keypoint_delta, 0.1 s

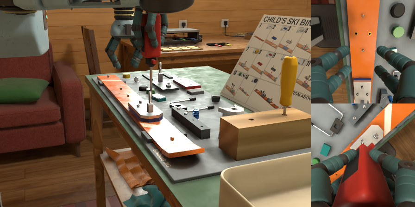R -12 108 865, 0 100 0, -42 0 -91, 16, tips 19 -16 129, 19 16 129, -19 18 130, -19 -19 130. L -95 197 1044, 0 100 0, 94 0 34, 40, tips 19 28 131, 19 -28 131, -19 -28 131, -19 28 131. Base. Camera 1140, 0 30 95, 100 0 0

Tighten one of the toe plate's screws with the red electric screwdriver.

R500500501492499487505500514t499523488i500463476m500460473r500540472 L500500500t500499500i500500500m500500500r500500500 B500500500
